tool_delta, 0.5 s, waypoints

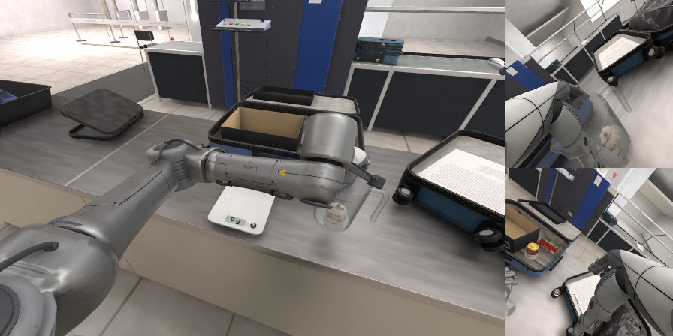R 443 105 353, 0 100 0, 32 0 95, 104, tips 9 -10 133, 25 112 135, 7 113 135, -11 113 131. L 224 371 382, 9 99 10, -68 14 -72, 104, tips 8 19 129, 26 -121 128, 7 -117 132, -11 -116 128. Camera 533, 0 63 78, 100 0 0

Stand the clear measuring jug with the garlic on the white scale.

R500500500500500500500 L475509493t493492502i499507502m501508501r501504502
